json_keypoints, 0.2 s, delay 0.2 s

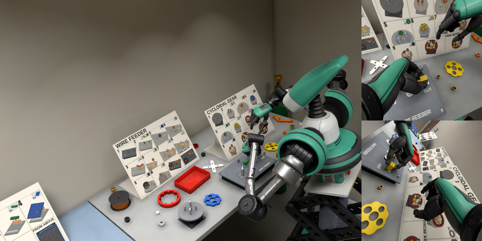R 434 -138 127, 30 8 -95, 46 86 21, 34, tips 15 14 124, 15 80 125, 6 44 74, -10 40 66, -21 39 59. L 363 8 73, -21 -51 -83, -97 21 12, 2, tips 16 -36 124, 16 -61 125, 6 -45 63, -10 -43 56, -22 -42 51. Base. Camera -353 1464 1169, 56 -68 -48, -81 -58 -12
{"right": {"points": [398.7, -146.7, 240.8, 422.1, -160.8, 120.9, 446.6, -114.6, 132.2], "thumb": [14.9, 13.5, 124.1], "index": [15.2, 80.1, 125.4], "middle": [6.4, 44.0, 73.8], "ring": [-9.7, 40.1, 66.0], "little": [-21.1, 39.0, 59.4]}, "left": {"points": [387.7, 68.8, 173.0, 351.9, 9.8, 74.2, 373.6, 5.2, 71.6], "thumb": [16.0, -35.8, 124.0], "index": [16.1, -61.4, 125.4], "middle": [6.5, -44.7, 62.7], "ring": [-10.0, -43.5, 55.8], "little": [-21.9, -41.6, 51.1]}, "base": [0.0, 0.0, 0.000]}

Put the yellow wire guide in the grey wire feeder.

{"right": {"points": [398.5, -146.6, 240.5, 421.9, -160.4, 120.7, 446.3, -114.6, 131.9], "index": [15.4, 79.6, 125.5], "middle": [6.3, 44.0, 74.2], "ring": [-9.8, 40.7, 65.5], "little": [-20.9, 39.6, 58.6]}, "left": {"points": [386.5, 69.3, 165.6, 351.8, 10.1, 66.7, 371.2, 6.0, 64.4], "thumb": [17.3, -51.0, 118.9], "index": [18.4, -44.8, 119.6], "middle": [6.5, -44.8, 62.7], "ring": [-10.2, -43.7, 55.6], "little": [-21.6, -41.7, 51.3]}, "base": [0.0, -0.1, 0.000]}
